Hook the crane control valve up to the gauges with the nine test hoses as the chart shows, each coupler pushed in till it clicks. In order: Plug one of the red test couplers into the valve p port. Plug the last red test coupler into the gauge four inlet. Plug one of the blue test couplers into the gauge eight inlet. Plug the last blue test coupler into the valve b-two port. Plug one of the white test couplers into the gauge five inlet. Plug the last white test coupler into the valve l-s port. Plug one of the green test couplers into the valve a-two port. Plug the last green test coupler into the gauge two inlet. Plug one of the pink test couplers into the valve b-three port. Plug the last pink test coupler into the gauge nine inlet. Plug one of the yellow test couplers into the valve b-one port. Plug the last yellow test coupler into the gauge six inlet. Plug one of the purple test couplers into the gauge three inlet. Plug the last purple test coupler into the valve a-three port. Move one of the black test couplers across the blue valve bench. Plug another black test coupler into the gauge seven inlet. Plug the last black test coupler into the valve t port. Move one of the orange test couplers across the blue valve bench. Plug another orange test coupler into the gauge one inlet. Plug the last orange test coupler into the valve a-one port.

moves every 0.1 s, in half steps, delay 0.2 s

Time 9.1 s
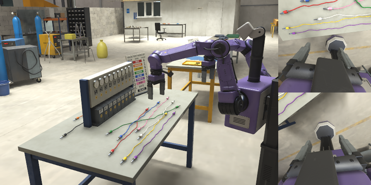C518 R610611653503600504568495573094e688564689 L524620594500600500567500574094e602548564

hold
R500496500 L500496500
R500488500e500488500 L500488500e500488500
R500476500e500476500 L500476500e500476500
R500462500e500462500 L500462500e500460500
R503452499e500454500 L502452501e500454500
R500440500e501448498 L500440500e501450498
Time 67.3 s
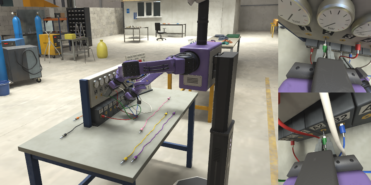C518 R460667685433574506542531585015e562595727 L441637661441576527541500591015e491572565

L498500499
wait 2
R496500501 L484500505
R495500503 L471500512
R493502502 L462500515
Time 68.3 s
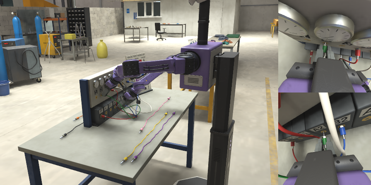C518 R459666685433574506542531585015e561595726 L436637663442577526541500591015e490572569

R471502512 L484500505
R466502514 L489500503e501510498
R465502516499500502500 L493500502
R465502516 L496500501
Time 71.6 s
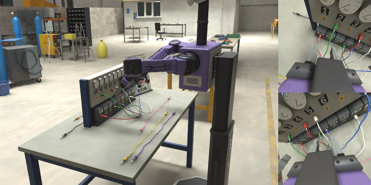C518 R483629697443577528565521573043e571566744 L460631648438578511517500599043e493568558

R615538606503554484500 L563536461500450494500
R617538607502554486500 L563538461500448494500
R617536607500554485500 L562536463500450494500e491520533
R614536608499554485500 L562536465502450494500e495528523
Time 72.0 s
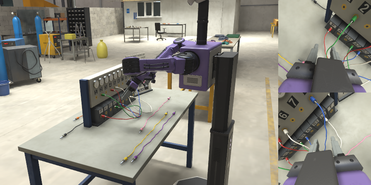C518 R504635717461580545586514549043e581565752 L472638641441580492486499599043e491568565

R612542608496554486500 L560542465502450492500e497532522
R609550605496554486500 L558550464502450492500e498536518
R607562598495554488500 L556560463502450494500
R600572593495552488500 L555570465504452495500
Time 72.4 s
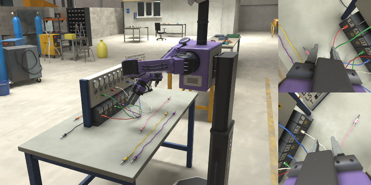C518 R523641734481583553597508522043e594565759 L481643634447582477459499591043e490572570

R594582587495552490500 L550580470504452495500
R584586578492548491500 L545586472504456493500
R570578564494542494500 L535578476504462495500
R552562548495532496500 L526562483505472497500
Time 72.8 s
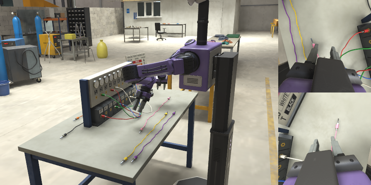C518 R544654754508585552599500485043e606570762 L492657626462585463430500572043e490581572

R533540529497520497500 L516540488504482499500
R517518514 L508520494503490499500
Le504510493
Re506508500
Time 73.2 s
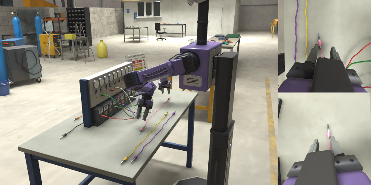C518 R554666764521586546594496465043e611575763 L497668622471586458418500557043e492590572

hold
hold
hold
R503508503504502499491 L501508496497494503491
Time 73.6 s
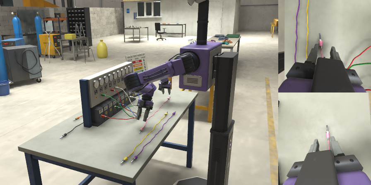C518 R556667765522587545593495463043e612576763 L498670622473586458416500555043e493591571

R508516507509504499500 L502516488492488504500
R515528513514506496500 L502528480487476508500
R520536517519506493500 L502536473482470509500
R521540519520508492500 L502542473480468508500
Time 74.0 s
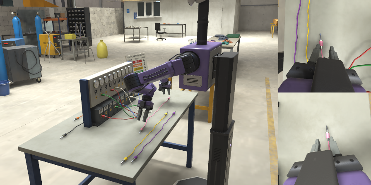C518 R556669765523585547592496462034e611577763 L498671621473585455415500552034e493592572

R518538516519506493500 L502540475483472507500
R511538510512504495500 L501538484488482505500
R505536504 L501534490495490503500
R503526499 L503524497
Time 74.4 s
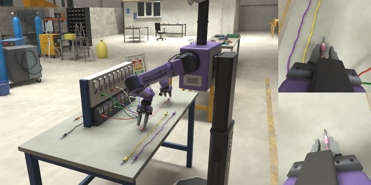C518 R560675768529579555590496457034e605580762 L499678616478578442406500535034e493596577

hold
L500502500
hold
R500498500500500500466 L500500500500500500466
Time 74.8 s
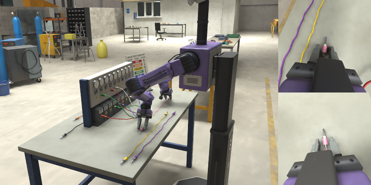C518 R561680768530577557590496457034e602583760 L499682614480576439405500531034e495599578

L500500500
hold
hold
hold
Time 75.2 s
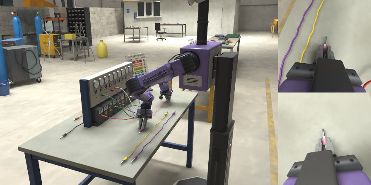C518 R561680768530577557590496457014e603583760 L499682614480577439405500531015e495599578

hold
R499478497500496500500 L501478504500506500500
R493452496500490500500 L500452513500514500500
R479420493500476500500 L493418534499526502500e480450517
R463402492500466500500 L485400552499536502500
R446394493502458501500 L475394578501544504500
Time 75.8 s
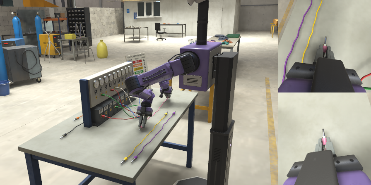C518 R560675768528577558592497461014e604581761 L499677616477577440407500536014e494597579

R432398495502454501500 L467396596503550505500
R423404496503452499500e510458501 L460402605503552505500
R421406498501452498500 L457404608503552505500
R422410496500452500500 L461410607503552503500
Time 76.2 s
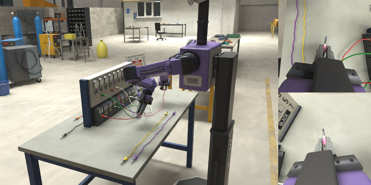C518 R549656767511577563599497486014e608571763 L494658631459577450420497560014e490584586

R424414494500452500500 L467416609505552504500
R428426489500452500500 L475428610507552504500
R431436486500452500500 L478438613509552505500e507474532
R432450482500452500500e510488501 L485452619509552505500e508490534
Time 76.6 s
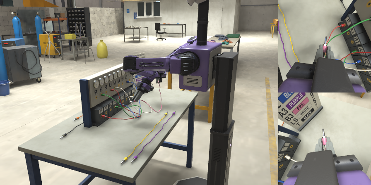C518 R535640765492577564599496517014e610564763 L487642652444576468444494583014e490572596

R433460480500452500500 L490464623510552503500
R435472479499452502500 L495474627510552503500
R436476477499452502500 L496478629512552502500
R438480476499452502500 L498480630512552502500
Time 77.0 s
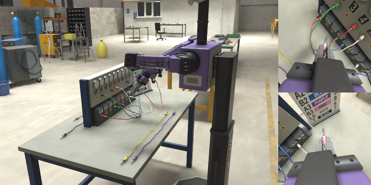C518 R522631762474577559589496545014e611561763 L485634674435576491474489596014e491568603

R437480473500452500500 L500482630513552500500e510526528
R435482473500452500500 L499484628513552498500e510534526
R435484475499452502500 L497494625513552498500e510546520
R437492480499458502500 L493532607513548498500
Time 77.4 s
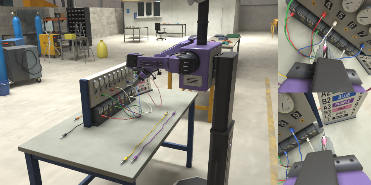C518 R510628757457577548572496570014e611560762 L485630698436575517505483598014e494570609

R441504487499464502500 L493580586513540498500
R449516494500474500500 L494622559514530496500
R456524500500480500500 L495640541512520495500e524596504
R458530507500488500500 L495646530508514496500e532594506
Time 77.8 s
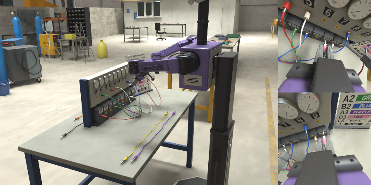C518 R499627753446576536552496586014e607560762 L485637718445574539532476592014e496580614

R458534512500492500500 L493636529505508497500
R464528514 L493608527
R473522512 L493576521503502499500
R486512506 L496542511
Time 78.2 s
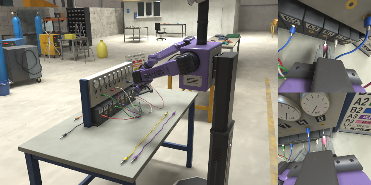C518 R491632755444577531545496589014e601562761 L484661725450573546539471588014e502596616

L497520501
R499500497
hold
R500500500
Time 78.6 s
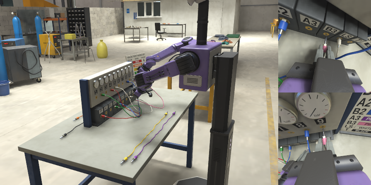C518 R488634756444577531544496590014e598564760 L483668727451573547539470587014e506601620

hold
hold
hold
hold
hold
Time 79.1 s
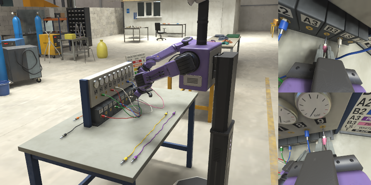C518 R488634756444577531544496590014e598564760 L483669727451573547539470587014e506601619

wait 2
R493500502 L494500504
R487500506500498500500 L487502506
R483500507 L482502509
R482502509 L483502507
R483502507 L483500507
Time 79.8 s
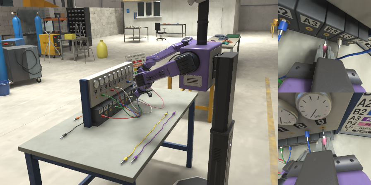C518 R487634756444577531544496590014e597564760 L482669727451573547539470587014e506601620

R486500506 L486500506
R491500503 L489500503500498500500
hold
hold
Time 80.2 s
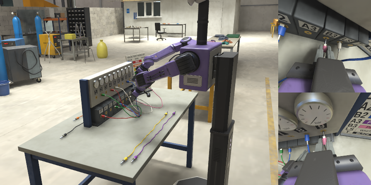C518 R484635758443577531544496590014e595564759 L479669729451573547539470587014e507601621

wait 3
L496500499
hold
hold
R496498501 L482500505
R493498502 L469500511
